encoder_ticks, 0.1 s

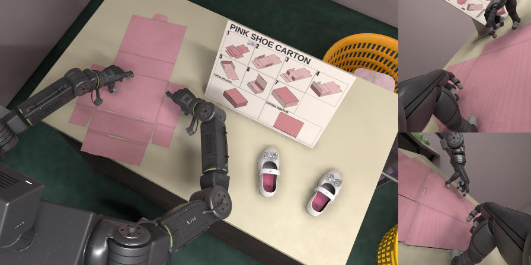R joints 36 32 -37 67 97 -50 -67, 598 -162 17, 19 33 -93, 46 80 38, 38, tips 12 4 96, 13 74 97, 5 36 62, -8 34 55, -18 33 50. L joints 46 21 -56 69 51 -37 -4, 635 42 12, 18 -15 -97, -75 62 -23, 38, tips 12 -5 95, 13 -74 97, 5 -37 62, -8 -34 56, -18 -33 50. Torso joints 656. Base. Camera 41 -376 1281, 35 8 -93, 23 -97 0
2459,2416,1630,2815,3147,1475,1291,38,12,4,96,13,74,97,5,36,62,-8,34,55,-18,33,50,2574,2284,1409,2836,2629,1625,1997,38,12,-5,95,13,-74,97,5,-37,62,-8,-34,56,-18,-33,50,656,0,0,2048

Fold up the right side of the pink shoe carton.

2469,2414,1608,2813,3156,1489,1295,38,13,4,96,13,74,97,5,36,62,-8,34,56,-18,33,51,2572,2282,1399,2822,2640,1648,1987,40,15,-2,98,13,-74,97,5,-37,63,-8,-34,56,-18,-33,51,655,0,0,2048
